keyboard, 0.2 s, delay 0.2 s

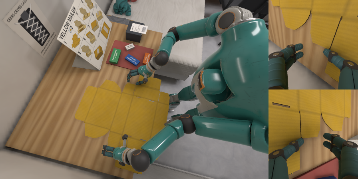R 30 707 316, -57 80 -19, -82 -54 21, 48, tips 0 -32 145, 12 33 147, -12 33 147. L -85 706 -77, -56 83 6, 82 56 -11, 50, tips 0 34 145, 12 -33 146, -12 -33 146. Base. Camera 741, 5 94 34, 100 -5 0

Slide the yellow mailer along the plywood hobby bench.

R> a1 r13 w1 z20 L> d3 r27 w4 e1 z15 thumb 0 1 -1 index 0 -2 0 middle 0 -2 0
